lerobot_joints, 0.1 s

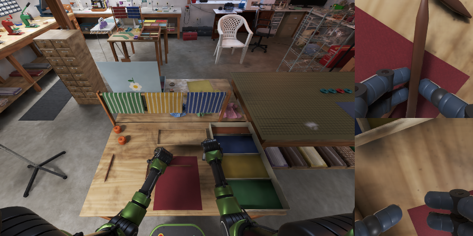R joints -7 4 91 -15 -58 -156, 556 -189 76, 0 1 -100, -97 23 0, 22, tips 0 -20 130, 12 19 131, -12 19 131. L joints -22 2 89 -32 -66 -124, 510 103 48, 0 0 -100, 89 45 0, 7, tips 0 13 145, 12 -11 147, -12 -12 146. Torso joints 736. Base. Head 0 48. Camera 112 0 941, 67 0 -74, 0 -100 0
{"right_j1.pos": -6.6, "right_j2.pos": 3.9, "right_j3.pos": 91.3, "right_j4.pos": -14.7, "right_j5.pos": -57.6, "right_j6.pos": -156.4, "right_grip.pos": 17, "right_thumb_x.pos": 0.0, "right_thumb_y.pos": -19.9, "right_thumb_z.pos": 130.0, "right_index_x.pos": 11.5, "right_index_y.pos": 18.6, "right_index_z.pos": 131.1, "right_middle_x.pos": -11.5, "right_middle_y.pos": 19.1, "right_middle_z.pos": 131.1, "left_j1.pos": -22.4, "left_j2.pos": 2.1, "left_j3.pos": 88.6, "left_j4.pos": -32.5, "left_j5.pos": -65.6, "left_j6.pos": -123.8, "left_grip.pos": 6, "left_thumb_x.pos": 0.0, "left_thumb_y.pos": 12.8, "left_thumb_z.pos": 145.1, "left_index_x.pos": 11.5, "left_index_y.pos": -11.2, "left_index_z.pos": 147.0, "left_middle_x.pos": -11.5, "left_middle_y.pos": -11.8, "left_middle_z.pos": 146.4, "t1.pos": 736.3, "forward.pos": 0.0, "left.pos": 0.0, "turn_left.pos": 0.0, "pan.pos": -0.1, "tilt.pos": 47.9}

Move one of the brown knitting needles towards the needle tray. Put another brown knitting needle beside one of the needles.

{"right_j1.pos": -6.6, "right_j2.pos": 3.9, "right_j3.pos": 91.2, "right_j4.pos": -14.7, "right_j5.pos": -57.6, "right_j6.pos": -156.4, "right_grip.pos": 17, "right_thumb_x.pos": 0.0, "right_thumb_y.pos": -19.9, "right_thumb_z.pos": 130.0, "right_index_x.pos": 11.5, "right_index_y.pos": 17.9, "right_index_z.pos": 131.1, "right_middle_x.pos": -11.5, "right_middle_y.pos": 19.6, "right_middle_z.pos": 131.0, "left_j1.pos": -25.6, "left_j2.pos": 2.3, "left_j3.pos": 88.8, "left_j4.pos": -30.6, "left_j5.pos": -63.7, "left_j6.pos": -128.1, "left_grip.pos": 0, "left_thumb_x.pos": 0.0, "left_thumb_y.pos": 5.7, "left_thumb_z.pos": 142.5, "left_index_x.pos": 11.5, "left_index_y.pos": -4.9, "left_index_z.pos": 144.8, "left_middle_x.pos": -11.5, "left_middle_y.pos": -7.4, "left_middle_z.pos": 144.7, "t1.pos": 736.3, "forward.pos": 0.1, "left.pos": 0.0, "turn_left.pos": 0.0, "pan.pos": -0.3, "tilt.pos": 48.0}
